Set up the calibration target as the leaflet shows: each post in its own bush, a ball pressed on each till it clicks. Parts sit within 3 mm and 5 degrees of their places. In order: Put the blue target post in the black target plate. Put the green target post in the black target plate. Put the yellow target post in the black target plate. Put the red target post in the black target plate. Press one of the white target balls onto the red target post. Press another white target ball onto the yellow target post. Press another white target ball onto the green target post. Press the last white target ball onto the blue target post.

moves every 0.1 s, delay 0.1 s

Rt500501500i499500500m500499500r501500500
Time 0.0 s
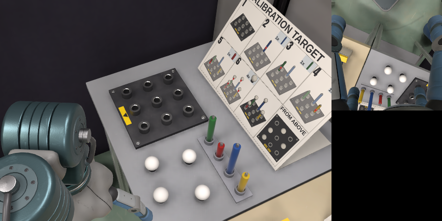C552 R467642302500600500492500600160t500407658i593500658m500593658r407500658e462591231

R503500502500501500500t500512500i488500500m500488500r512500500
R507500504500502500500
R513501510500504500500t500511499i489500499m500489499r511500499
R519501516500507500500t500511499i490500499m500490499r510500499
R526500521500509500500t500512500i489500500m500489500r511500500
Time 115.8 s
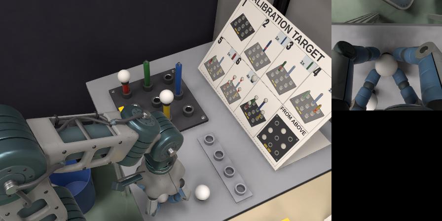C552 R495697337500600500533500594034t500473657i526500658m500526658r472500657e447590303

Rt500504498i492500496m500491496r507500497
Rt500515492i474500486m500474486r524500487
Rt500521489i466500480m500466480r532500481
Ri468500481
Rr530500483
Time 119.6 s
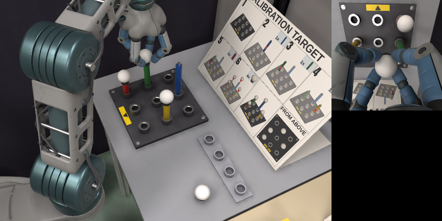C552 R484657419500600500534500594029t500475656i524500657m500524657r475500656e458595354

R497506521t500519491i467501481m501466480r531501482e502505519
R498509514t500518492i469501482m501468481r530501483e501505511
R499511507m501468481e500502505
R500509502m501468481e500501501
R500506500e501500499
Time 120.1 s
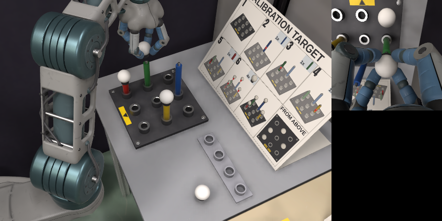C552 R483660427500600500534500594030t500475656i524500657m500524657r475500656e458597359

Re501500499
hold
hold
R501500500
R501501500
R501503501
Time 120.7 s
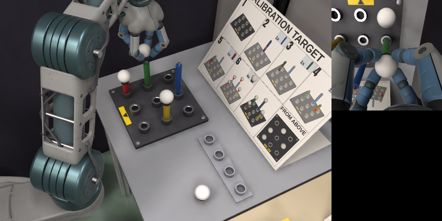C552 R483662427500600500533500594030t500475656i524500657m500524657r475500656e459597359

R501504501
R501504500
R501503500
R501503500
R501503501m501468480
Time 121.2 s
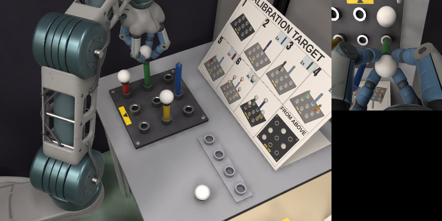C552 R484664427500600500533500594030t500475656i524500657m500524657r475500656e459597360

R501503500
R500503500
R500503499
R500503500
R500502500
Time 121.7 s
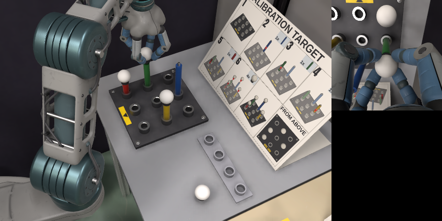C552 R484666427500600500533500594030t500475656i524500657m500524657r475500656e459597360

R500503500
R500503500m501468480
R500503500m501468480
R499502500m501468480
R499502500m501468480
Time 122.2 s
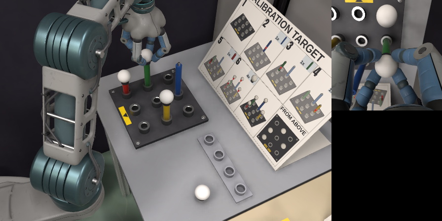C552 R484667427500600500533500594030t500475656i524500657m500524657r475500656e459598360

R500503500m501468481
R500504501t500520490i467501480m501466479r532501481
R500505500t500523488i463501476m501462475r536501477
R500506500t500525486i460501472m501459470r539501473
Rt500526485i458500470m501457468r541501471
R500500500m501457468
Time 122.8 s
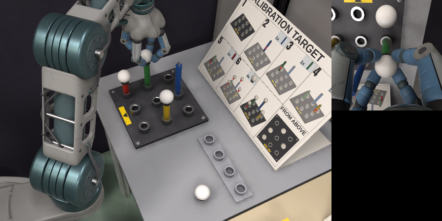C552 R484668428500600501533499594029t500475656i523500656m500524657r475500656e459597360

Rm501457469
R500500501500500500500m501457469
R500500500m501457469
Rm501457469
Rm501457469
Rt500521490i465501478m501464476r534501479
R500499500t500518492i469501482m502468481r530501483
R500498500m502468481
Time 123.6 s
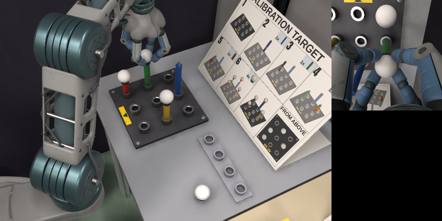C552 R484667428500600501533500594030t500475656i524500657m500524657r475500656e459597360

R500496500m502468481
R500495500m502468481
R500495500m502468481
R500496500m502468481
R500497500m502468481
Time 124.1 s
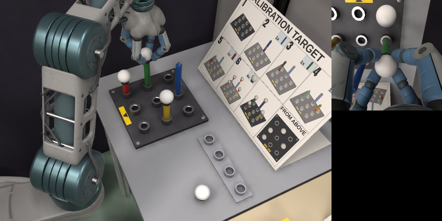C552 R484666428500600501533499594030t500475656i524500657m500524657r475500656e459597360

Rm502468481
Rm502468481
Rm502468481
Rm502468481
Rm502468481
Rm502468481
R500501500m502468481
R500503500m502468481
R500504500m502468481
R500504500m502468481
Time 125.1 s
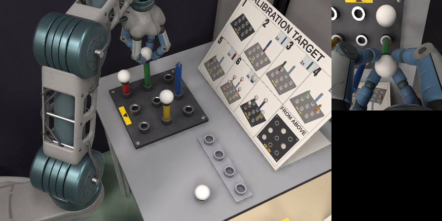C552 R484666428500600501533500594030t500475656i524500657m500524657r475500656e459597360

R500504500m502468481
R501504499m502468481
R500503500m502468481
R500504500t500520491i467500480m502466479r532500481
Rt500522488i463500476m502462474r536500477
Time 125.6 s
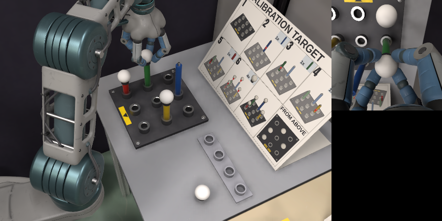C552 R484667428500600501533499594029t500475656i524500656m500524657r475500656e459597360

Rt500525486i460500472m502459470r539500473
R500500500t500526485i458500470m502457468r541500471
Rm502457468
Rm502457468
Rm502457468
Rm502457468
Rm502457468
Rt500514494i477500488m501476487r523500488
Rt500501500i499500500m500499500r501500500
Rt500498500i502500500m500502500r498500500
Rt500496500i504500500m500504500r496500500
Rt500491500i510500500m500510500r492500500
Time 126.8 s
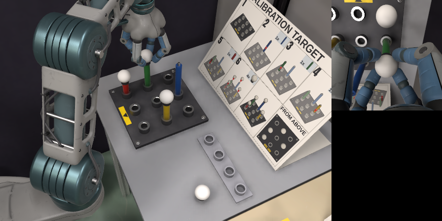C552 R484667428500600501533499594035t500472656i527500657m500527657r472500657e459597360

Rt500490501i511500500m500511500r491500500
Rt500494501i508500500m500508500
Ri503500500m500503500r497500501
R500499500
R500496500
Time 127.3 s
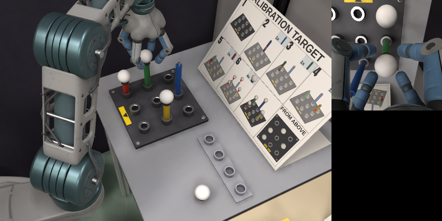C552 R484667428500600501533500594054t500464657i536500657m500536657r464500657e459597360

R500491500
R500486500
R500482500
R499480500
R499481500499500499500
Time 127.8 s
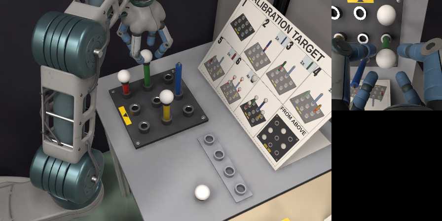C552 R484660427500600501533499594054t500464657i536500657m500536657r464500658e459597360

R500485500
R499490500
hold
hold
hold
